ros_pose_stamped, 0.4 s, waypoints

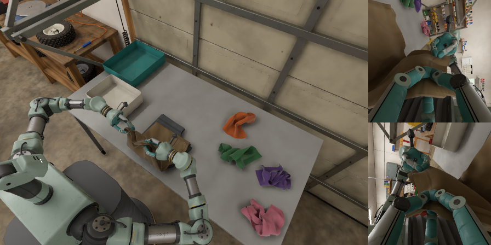R 448 -58 1038, -1 98 -20, -26 -20 -95, 1, tips 0 -5 148, 6 2 147, -10 11 147. L 459 62 1039, 2 -98 -21, 27 -20 94, 1, tips 0 5 147, 6 1 147, -8 -10 149. Base. Camera 148 -500 1959, 46 33 -83, 58 -82 0
right_pose: {position: {x: 0.4483, y: -0.0580, z: 1.0384}, orientation: {x: -0.770, y: 0.096, z: 0.087, w: 0.624}}
right_gripper: {position: 0.0010}
right_thumb: {thumb_x: 0.0000, thumb_y: -0.0048, thumb_z: 0.1477}
right_index: {index_x: 0.0058, index_y: 0.0021, index_z: 0.1474}
right_middle: {middle_x: -0.0098, middle_y: 0.0107, middle_z: 0.1473}
left_pose: {position: {x: 0.4591, y: 0.0617, z: 1.0395}, orientation: {x: 0.770, y: 0.111, z: -0.077, w: 0.624}}
left_gripper: {position: 0.0006}
left_thumb: {thumb_x: 0.0000, thumb_y: 0.0054, thumb_z: 0.1474}
left_index: {index_x: 0.0062, index_y: 0.0008, index_z: 0.1468}
left_middle: {middle_x: -0.0084, middle_y: -0.0102, middle_z: 0.1495}
base: {forward: 0.0000, left: 0.0000, turn_left: 0.000}

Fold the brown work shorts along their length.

right_pose: {position: {x: 0.4462, y: -0.0590, z: 1.0396}, orientation: {x: -0.770, y: 0.095, z: 0.086, w: 0.625}}
right_gripper: {position: 0.0000}
right_thumb: {thumb_x: 0.0000, thumb_y: 0.0083, thumb_z: 0.1403}
right_index: {index_x: -0.0087, index_y: -0.0054, index_z: 0.1377}
right_middle: {middle_x: 0.0029, middle_y: -0.0017, middle_z: 0.1387}
left_pose: {position: {x: 0.4563, y: 0.0622, z: 1.0407}, orientation: {x: 0.770, y: 0.110, z: -0.076, w: 0.624}}
left_gripper: {position: 0.0019}
left_thumb: {thumb_x: 0.0000, thumb_y: -0.0068, thumb_z: 0.1408}
left_index: {index_x: -0.0093, index_y: 0.0054, index_z: 0.1378}
left_middle: {middle_x: 0.0087, middle_y: 0.0049, middle_z: 0.1379}
base: {forward: 0.0699, left: -0.0008, turn_left: 0.002}
